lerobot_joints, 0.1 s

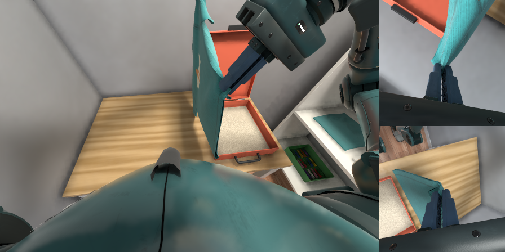R joints 79 44 -34 129 -62 99 -88, 290 -106 394, 0 54 -84, 0 84 54, 5. L joints 122 0 -96 57 95 -64 72, 613 -99 478, 64 -32 -70, 0 91 -41, 4. Torso joints 413. Base. Camera 103 -9 533, 60 -8 -80, -13 -99 0
{"right_j1.pos": 79.5, "right_j2.pos": 43.8, "right_j3.pos": -33.6, "right_j4.pos": 128.6, "right_j5.pos": -62.2, "right_j6.pos": 99.4, "right_j7.pos": -88.4, "right_grip.pos": 4, "left_j1.pos": 121.9, "left_j2.pos": -0.3, "left_j3.pos": -96.1, "left_j4.pos": 57.2, "left_j5.pos": 94.6, "left_j6.pos": -63.6, "left_j7.pos": 71.6, "left_grip.pos": 4, "t1.pos": 413.1, "forward.pos": 0.0, "left.pos": 0.0, "turn_left.pos": 0.0}

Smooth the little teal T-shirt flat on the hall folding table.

{"right_j1.pos": 78.3, "right_j2.pos": 42.5, "right_j3.pos": -35.1, "right_j4.pos": 129.5, "right_j5.pos": -64.4, "right_j6.pos": 97.9, "right_j7.pos": -87.6, "right_grip.pos": 5, "left_j1.pos": 121.5, "left_j2.pos": 2.1, "left_j3.pos": -96.8, "left_j4.pos": 60.8, "left_j5.pos": 93.4, "left_j6.pos": -63.2, "left_j7.pos": 72.3, "left_grip.pos": 6, "t1.pos": 413.1, "forward.pos": 0.0, "left.pos": 0.0, "turn_left.pos": 0.0}
